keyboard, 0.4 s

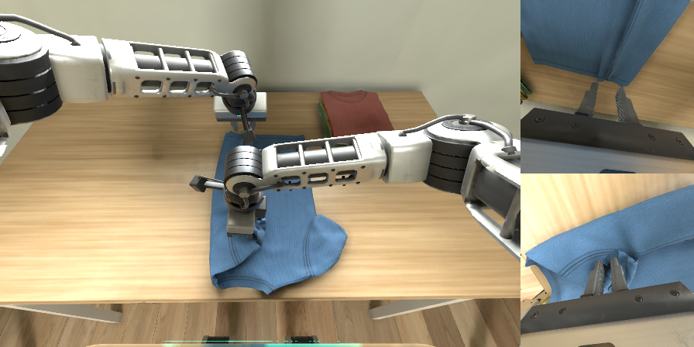R -43 503 217, -9 100 0, 4 0 100, 13. L -42 433 460, 0 93 38, -100 0 0, 31. Base. Head 0 54. Camera 1325, 0 81 58, 100 0 0

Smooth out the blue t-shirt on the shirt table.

R> s4 x5
